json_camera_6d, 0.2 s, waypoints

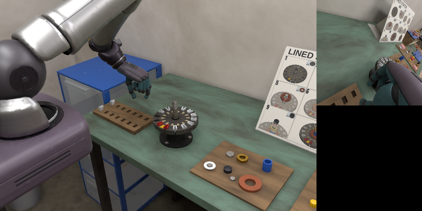R -66 -38 1060, 6 88 47, 98 2 -18, 16, tips 15 25 125, 15 69 126, 6 43 73, -10 41 63, -22 40 58. Base. Camera 592, -6 -87 -48
{"arm": {"position": [-0.066, -0.038, 1.060], "rotation": [0.165, -0.476, 0.864, 0.984, 0.023, -0.175], "gripper": 0.016, "thumb": [0.015, 0.025, 0.125], "index": [0.015, 0.069, 0.126], "middle": [0.006, 0.043, 0.073], "ring": [-0.010, 0.041, 0.063], "little": [-0.022, 0.040, 0.058]}, "base": [0.000, 0.000, 0.000]}

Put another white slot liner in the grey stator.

{"arm": {"position": [-0.109, -0.051, 1.100], "rotation": [-0.182, -0.462, 0.868, 0.981, -0.140, 0.131], "gripper": 0.016, "thumb": [0.015, 0.025, 0.125], "index": [0.015, 0.069, 0.126], "middle": [0.006, 0.043, 0.074], "ring": [-0.010, 0.041, 0.065], "little": [-0.022, 0.040, 0.058]}, "base": [0.000, 0.000, 0.000]}
